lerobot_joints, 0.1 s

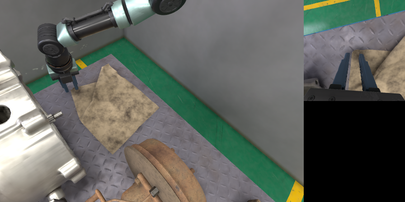R joints 17 29 -40 44 12 -67 -101, 499 -8 32, 5 -11 -99, -90 -44 1, 23. Torso joints 802. Camera 283 386 600, -13 -53 -84, -99 0 15
{"j1.pos": 16.8, "j2.pos": 28.8, "j3.pos": -40.5, "j4.pos": 44.4, "j5.pos": 12.2, "j6.pos": -67.3, "j7.pos": -101.1, "grip.pos": 28, "t1.pos": 802.2}

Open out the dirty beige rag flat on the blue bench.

{"j1.pos": 13.5, "j2.pos": 30.8, "j3.pos": -40.1, "j4.pos": 37.6, "j5.pos": 12.8, "j6.pos": -62.3, "j7.pos": -99.2, "grip.pos": 28, "t1.pos": 802.2}
